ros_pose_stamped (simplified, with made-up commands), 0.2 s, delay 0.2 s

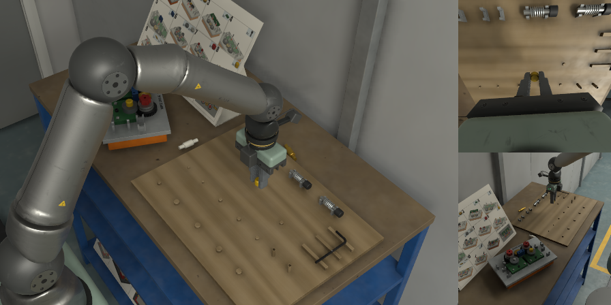R 544 -29 87, 0 0 -100, 6 -100 0, 17. Base. Camera -39 -680 1040, 43 56 -71, 80 -60 0
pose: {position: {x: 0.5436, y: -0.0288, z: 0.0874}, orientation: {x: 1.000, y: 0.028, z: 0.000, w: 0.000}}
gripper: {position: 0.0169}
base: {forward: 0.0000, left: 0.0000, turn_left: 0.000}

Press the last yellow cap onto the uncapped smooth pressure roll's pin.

pose: {position: {x: 0.5328, y: 0.0717, z: 0.1051}, orientation: {x: 0.999, y: 0.053, z: 0.002, w: 0.000}}
gripper: {position: 0.0084}
base: {forward: 0.0000, left: -0.0001, turn_left: 0.000}
